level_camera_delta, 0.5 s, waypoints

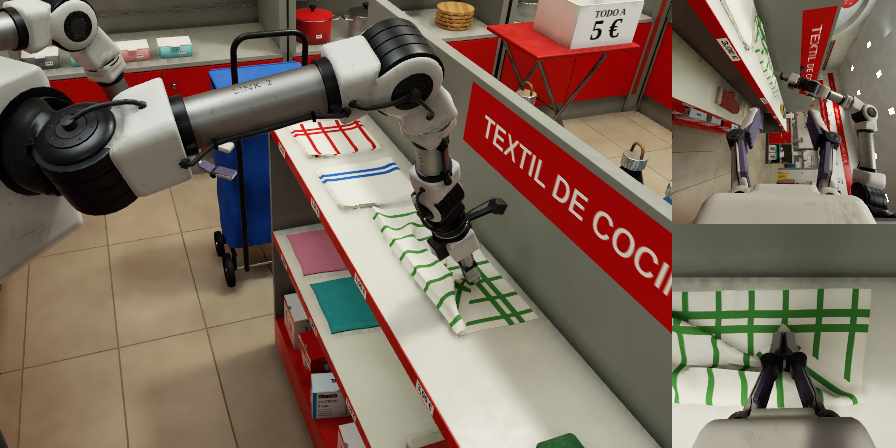R 280 754 901, 42 89 18, 38 0 -93, 1. L -207 677 1155, 94 5 -35, 0 -99 -15, 60. Camera 1686, 2 59 81, 100 -3 0

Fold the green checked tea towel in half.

R532455453502542490499 L500500500
